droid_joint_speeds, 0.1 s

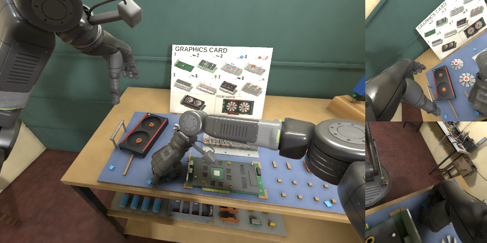R joints 92 7 -99 78 121 -60 -67, 410 110 6, 0 0 -100, -59 80 0, 3, tips 17 33 107, 18 60 108, 6 44 74, -10 40 66, -21 39 59. L joints 92 41 -41 111 65 -115 51, 489 210 302, 0 0 -100, -100 0 0, 96, tips 15 12 123, 21 -106 124, 4 -106 125, -13 -107 122, -28 -104 102. Torso joints 205. Base. Camera 147 15 515, 73 12 -68, 14 -99 -2

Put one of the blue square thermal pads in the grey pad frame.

[0.00, 0.00, 0.00, 0.00, 0.00, 0.00, 0.00, 0.98, -0.001, -0.025, -0.009, 0.001, 0.033, -0.008, 0.000, 0.000, 0.000, 0.000, 0.000, 0.000, 0.000, 0.000, 0.000, 0.00, 0.00, 0.00, 0.00, 0.00, 0.00, 0.00, 0.00, 0.000, 0.000, 0.000, 0.000, 0.000, 0.000, 0.000, 0.000, 0.000, 0.000, 0.000, 0.000, 0.000, 0.000, 0.000, 0.000, 0.000, 0.000, 0.00]
